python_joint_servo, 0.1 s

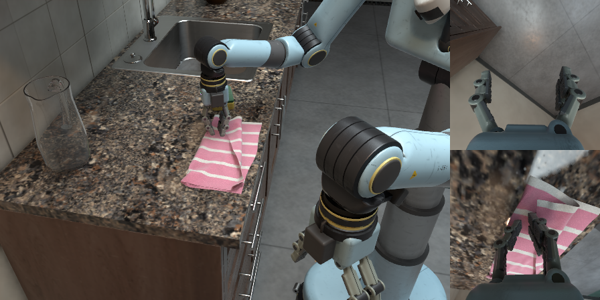R joints 12 23 94 24 -107 -69, 424 -373 11, -3 1 -100, -94 33 3, 13. L joints 53 0 61 0 -114 0, 615 241 174, 0 0 -100, 0 100 0, 104. Torso joints 591. Camera 914 464 677, -42 -68 -60, -85 53 -1
right.servo_j([0.214, 0.394, 1.645, 0.411, -1.874, -1.199])
right.gripper.move(0.013)
left.servo_j([0.927, 0.000, 1.073, 0.000, -1.995, 0.000])
left.gripper.move(0.104)
torso.move(0.591)

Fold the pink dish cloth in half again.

right.servo_j([0.175, 0.389, 1.688, 0.407, -1.868, -1.123])
right.gripper.move(0.053)
left.servo_j([0.930, -0.001, 1.067, -0.001, -1.993, 0.000])
